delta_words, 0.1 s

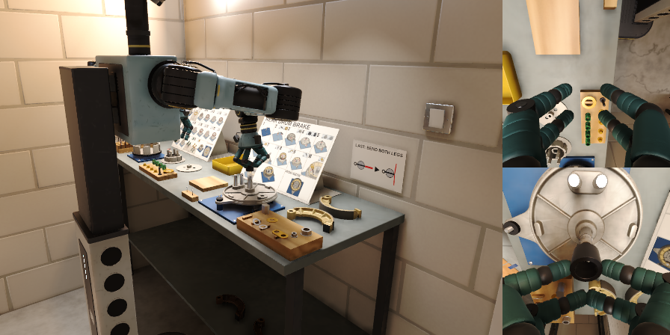R 9 391 1274, 12 98 -14, 77 0 64, 23, tips 19 -20 109, 19 20 109, -19 6 108, -19 -6 108. L -299 327 1525, -1 100 0, -81 0 -59, 32, tips 19 24 131, 19 -24 131, -19 -24 131, -19 23 131. Base. Camera 527, 0 29 96, 100 0 0

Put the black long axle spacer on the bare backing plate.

R right 1 down 5 away 1 tipaway 1 close 15t500504497i500493496m500495496r500505496 L right 0t500501500i500500500m500499500r500501500 B500500500
